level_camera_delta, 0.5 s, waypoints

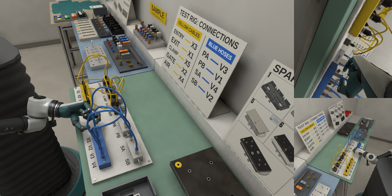R -197 565 517, 72 19 -67, 68 1 73, 11, tips 16 29 107, 17 65 108, 6 44 69, -10 40 61, -22 40 55. Base. Camera 1480, 0 64 77, 100 0 0

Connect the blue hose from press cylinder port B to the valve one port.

R485497496465497493498t500501500i500500500m500499505r500500503l501499505 B500500500
